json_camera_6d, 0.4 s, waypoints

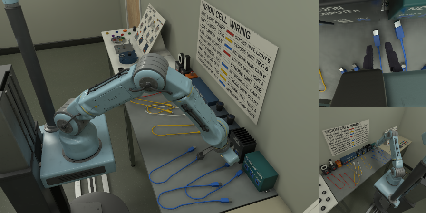R 273 206 1067, 39 61 69, 43 55 -72, 26. Base. Camera 863, -1 -80 -61
{"arm": {"position": [0.273, 0.206, 1.067], "rotation": [0.815, -0.577, 0.044, 0.425, 0.545, -0.722], "gripper": 0.026}, "base": [0.000, 0.000, 0.000]}

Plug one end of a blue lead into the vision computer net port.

{"arm": {"position": [0.275, 0.209, 1.072], "rotation": [0.815, -0.578, 0.044, 0.426, 0.544, -0.723], "gripper": 0.026}, "base": [0.000, 0.001, 0.000]}
